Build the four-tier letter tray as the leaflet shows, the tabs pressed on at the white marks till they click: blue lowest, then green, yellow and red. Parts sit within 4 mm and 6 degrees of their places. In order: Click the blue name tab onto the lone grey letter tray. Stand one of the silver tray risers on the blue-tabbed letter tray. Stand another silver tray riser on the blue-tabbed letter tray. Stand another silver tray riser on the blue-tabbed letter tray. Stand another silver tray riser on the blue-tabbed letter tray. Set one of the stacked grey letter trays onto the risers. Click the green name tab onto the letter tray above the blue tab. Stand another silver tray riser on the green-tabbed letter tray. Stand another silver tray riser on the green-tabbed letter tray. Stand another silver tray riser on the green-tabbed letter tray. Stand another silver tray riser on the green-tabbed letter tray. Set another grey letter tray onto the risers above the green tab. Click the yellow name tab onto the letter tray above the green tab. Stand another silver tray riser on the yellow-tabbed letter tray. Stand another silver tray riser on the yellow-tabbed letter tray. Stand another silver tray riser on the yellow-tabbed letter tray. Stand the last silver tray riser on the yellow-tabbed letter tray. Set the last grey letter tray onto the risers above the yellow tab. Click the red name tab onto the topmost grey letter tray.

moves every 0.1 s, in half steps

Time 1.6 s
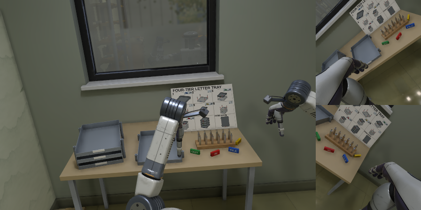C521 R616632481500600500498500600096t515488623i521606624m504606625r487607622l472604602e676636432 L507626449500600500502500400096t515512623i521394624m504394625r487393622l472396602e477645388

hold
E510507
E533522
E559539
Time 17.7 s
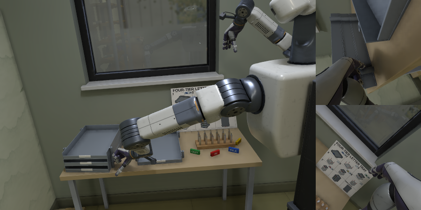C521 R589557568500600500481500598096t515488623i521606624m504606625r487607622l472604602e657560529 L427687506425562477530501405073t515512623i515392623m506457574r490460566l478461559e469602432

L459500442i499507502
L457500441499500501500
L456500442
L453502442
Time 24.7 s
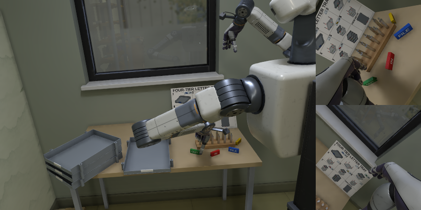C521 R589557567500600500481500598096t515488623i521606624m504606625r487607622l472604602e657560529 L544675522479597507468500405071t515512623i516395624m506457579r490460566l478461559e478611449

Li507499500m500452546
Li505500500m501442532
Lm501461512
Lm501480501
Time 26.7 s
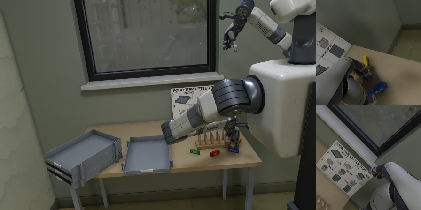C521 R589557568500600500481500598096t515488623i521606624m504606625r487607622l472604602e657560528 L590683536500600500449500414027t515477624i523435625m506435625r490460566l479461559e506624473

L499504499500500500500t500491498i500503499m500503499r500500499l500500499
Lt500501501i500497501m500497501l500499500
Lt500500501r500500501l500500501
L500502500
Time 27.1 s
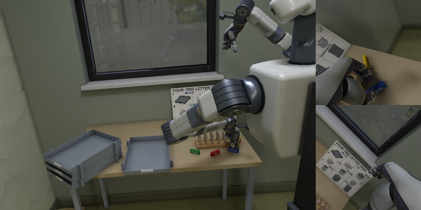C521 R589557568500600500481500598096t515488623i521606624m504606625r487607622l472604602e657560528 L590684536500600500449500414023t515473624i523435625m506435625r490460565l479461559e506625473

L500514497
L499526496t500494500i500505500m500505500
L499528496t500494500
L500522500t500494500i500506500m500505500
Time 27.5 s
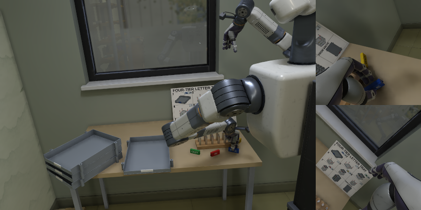C521 R589557567500600500481500598096t515488623i521606624m504606625r487607622l472604602e657560528 L590687535500600500449500414018t515469625i524437626m506437625r490460566l479461560e506626472

L500512500t500494500i500506500m500505500
Lt500495500i500506500m500505500
Lt500499500i500501500m500505500
Lt500494498i499503499m500502499r500500499l500500499
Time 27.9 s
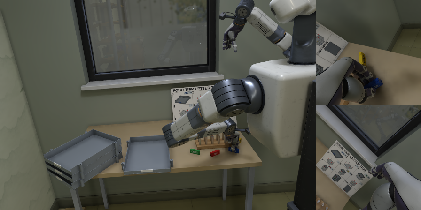C521 R589557567500600500481500598096t515488623i521606624m504606625r487607622l472604602e657560529 L590689535500600500449500414009t515466626i524442626m506442626r490460566l479461560e507627472

Lt501487495i499505497m500503497r500500497l500500498
L500502500t501482493i499508497m500505496l501500497
Lm500507497r500500497l501499497
Lt502485495r500500497
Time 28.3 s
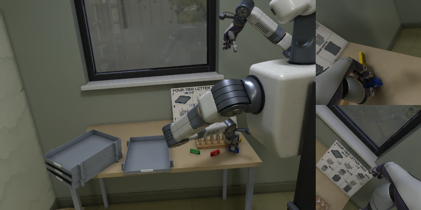C521 R589557568500600500481500598096t515488623i521606624m504606625r487607622l472604602e657560529 L590690535500600500449500414007t515463624i524442626m507441625r490460563l479461557e507627472

Lm499508497r500500497l501499498
L496482499r500500497l500500498
L490456499500498500500
L462438496500494500500r500499497l500500498e460470497
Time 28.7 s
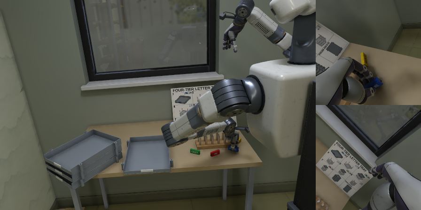C521 R589557568500600500481500598096t515488623i521606624m504606625r487607622l472604602e657560528 L589687535500600500449500414007t515464624i524442626m506441625r490460560l479460554e505626472

L432440489500490500500e438462480
L402456485500486500500r500499498l500499498
L390474483500482500500
L384488483499482501500r499499499
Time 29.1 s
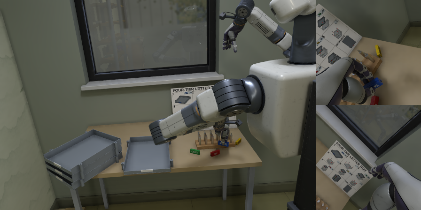C521 R589557568500600500481500598096t515488623i521606624m504606625r487607622l472604602e657560529 L571676533500600501457501410007t515464624i524442626m506441625r490459557l478459552e492619465

L385494482499482501500
L385494482499482499500r500499499l500499499e436458436
L385494482499482499500
L383494482500482500500
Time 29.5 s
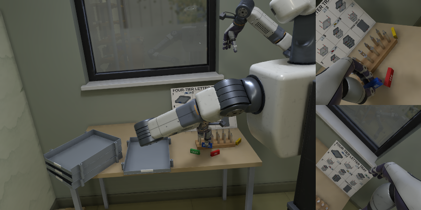C521 R589557568500600500481500598096t515488623i521606624m504606625r487607622l472604602e657560529 L548675529500600500469500405007t515464624i524442626m506441625r490458556l478458551e479611452

L385496482500482500500
L385496482500482500500
L384494483499482501500
L385494482499484501500
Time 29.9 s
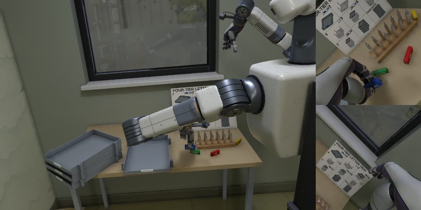C521 R589557567500600500481500598096t515488623i521606624m504606625r487607622l472604602e657560529 L528674526500600500480500402007t515464624i524442626m506441625r490458556l478458551e471602438

L384494483500484500500
L384496483500482500500
L383500482500482500500e482452456
L390514483500482500500
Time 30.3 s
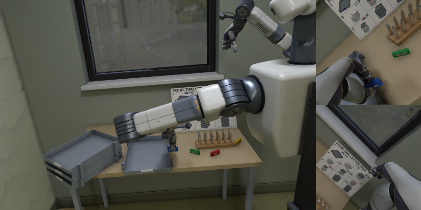C521 R589557567500600500481500598096t515488623i521606624m504606625r487607622l472604602e657560529 L504673522500600500492500400007t515464624i524442626m506441625r490458556l478458551e466593428

L397532485500484500500
L428546487499488501500
L459550493
L486538497
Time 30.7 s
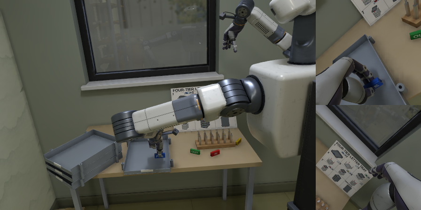C521 R589557567500600500481500598096t515488623i521606624m504606625r487607622l472604602e657560528 L486681519500600499502499400007t515464624i524442626m506441625r490458556l478458551e466592426

hold
hold
hold
L490492487503500500500t503485495i498509497r499499499
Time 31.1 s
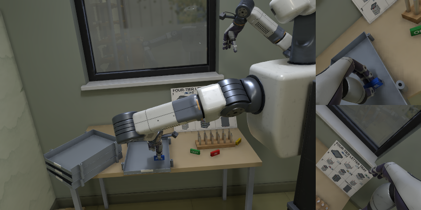C521 R589557567500600500481500598096t515488623i521606624m504606625r487607622l472604602e657560529 L486683519500600500502500400007t515464624i524442626m506441625r490458556l478458551e466593426

L477486475
L460488455504500499500
L450494439504500499500
L443500429504500499500
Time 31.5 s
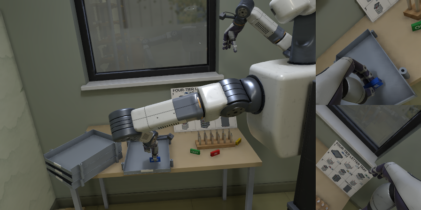C521 R589557568500600500481500598096t515488623i521606624m504606625r487607622l472604602e657560529 L479681511500600502502502400007t516464624i524442626m506442625r489457556l478458551e464586419

L445502434504500499500
L459508451504500499500
L474514469
L490512484
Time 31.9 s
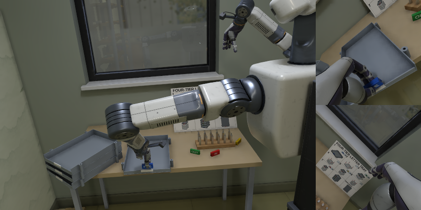C521 R589557567500600500481500598096t515488623i521606624m504606625r487607622l472604602e657560528 L471682501501600505501505400007t516464624i524442626m506442625r489457556l478458551e464580413

hold
hold
L500500500
hold
L499502501499502499500
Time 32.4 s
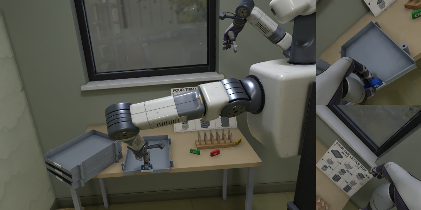C521 R589557567500600500481500598096t515488623i521606624m504606625r487607622l472604602e657560528 L470683500501600505502505400007t516464624i524442626m506442625r489457556l478458551e464580413

L499502501499504499500
L499504501499504499500
L500508500
L500512500
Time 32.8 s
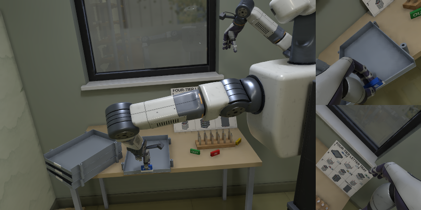C521 R589557568500600500481500598096t515488623i521606624m504606625r487607622l472604602e657560529 L469684500502600504499504400007t516464624i524442626m506442625r489457556l478458551e464581414

L500512500
L500512500
L500512500
L500512500
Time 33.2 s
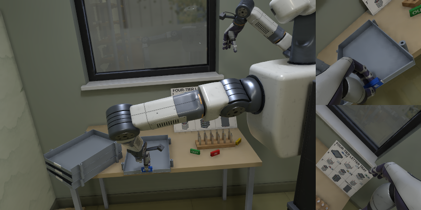C521 R589557568500600500481500598096t515488623i521606624m504606625r487607622l472604602e657560528 L469686500502600504499504400007t516464624i524442626m506442625r489457556l478458551e464582415

L500510500
L500508500
hold
L500500500
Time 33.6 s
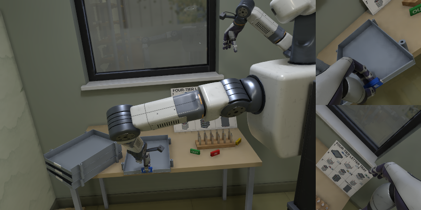C521 R589557567500600500481500598096t515488623i521606624m504606625r487607622l472604602e657560529 L469687500502600504499504400007t516464624i524442626m506442625r489457556l478458551e464583415

hold
hold
hold
hold
Lt501485495
hold
L500498500
hold
L500498500
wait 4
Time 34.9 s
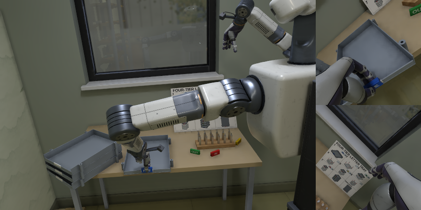C521 R589557568500600500481500598096t515488623i521606624m504606625r487607622l472604602e657560528 L469687500502600504499504400007t516464624i524442626m506442625r489457556l478458551e464583415

L500498500500502500500t501490497i499506498m500505498
Lt500497499i500502499m500501499
Lt500501500i500499500m500499500
Lt500503500i500496500m500496500
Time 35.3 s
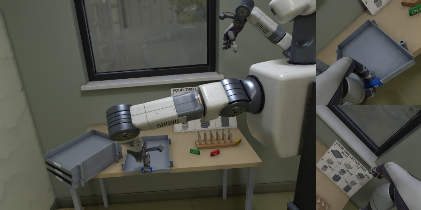C521 R589557568500600500481500598096t515488623i521606624m504606625r487607622l472604602e657560528 L469687500502600504499504400009t516466625i524441626m506441625r489457556l478458551e464582415

Lt500505500i500494500m500495500r500500501
L501496501500498500500t500507500i500493500m500493500r500501502l500500503
L507476504500492500500t500505500m500496500r500502506l501502505
L516456507500486500500i499498500r500501504l500501503
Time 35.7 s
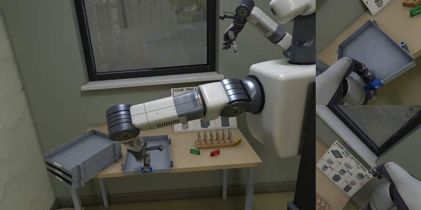C521 R589557568500600500481500598096t515488623i521606624m504606625r487607622l472604602e657560528 L470685500502600504501504400023t516472625i524434626m506434625r490458558l478459554e464582414

L527442516500474500500r501503504l501502505
L537440523500464500500r501502504
L542434531501454501500
L550428535501448501500r500500502l500500502
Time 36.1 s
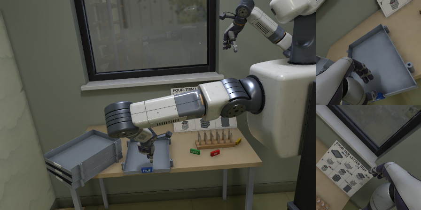C521 R589557567500600500481500598096t515488623i521606624m504606625r487607622l472604602e657560528 L476673504501600504523504403024t516473625i523434626m506434625r491461564l479461558e464579412

L557422539500442500500l500500501
L559420539499440501500r499499501
L558420538499440501500
L558422538499442501500r500499501e514576574
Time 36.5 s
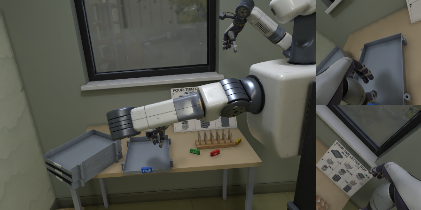C521 R589557567500600500481500598096t515488623i521606624m504606625r487607622l472604602e657560528 L487657512498600505560505420024t516473625i523434626m506434625r490460565l478461559e464586419

L551432534497448500500
L535454521497464500500
L520474511497480500500
hold
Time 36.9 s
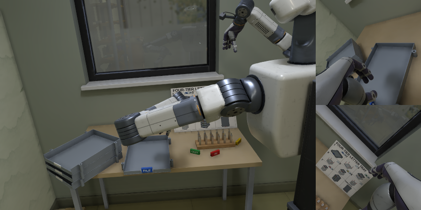C521 R589557568500600500481500598096t515488623i521606624m504606625r487607622l472604602e657560529 L494646517497600504579505438024t516473625i523434626m506434625r490460566l478461559e467596432

hold
hold
hold
hold
hold
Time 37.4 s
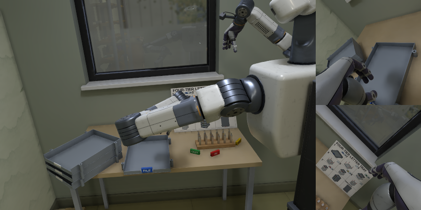C521 R589557568500600500481500598096t515488623i521606624m504606625r487607622l472604602e657560529 L495646517497600503580504440024t516473625i523434626m506434625r490460566l478461559e468597432

B500500497
B500500487
B500500470
B500500453
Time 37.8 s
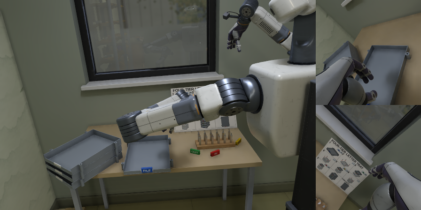C521 R597557568500600500487500599096t515488623i521606624m504606625r487607622l472604602e661560526 L501646523497600503576504435024t516473625i523434626m506434625r490460566l478461559e468597438

B500500441
B500500435
B500500434
B500500438
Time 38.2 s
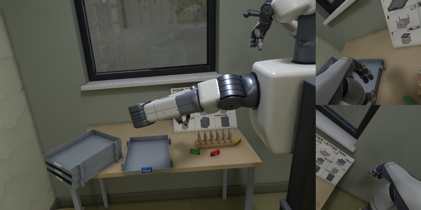C521 R624557568500600500503500600096t515488623i521606624m504606625r487607622l472604602e681560514 L521646540497600503564504423024t516473625i523434626m506434625r490460566l478461559e475597463

B500500448
B500500463
B500500480
hold
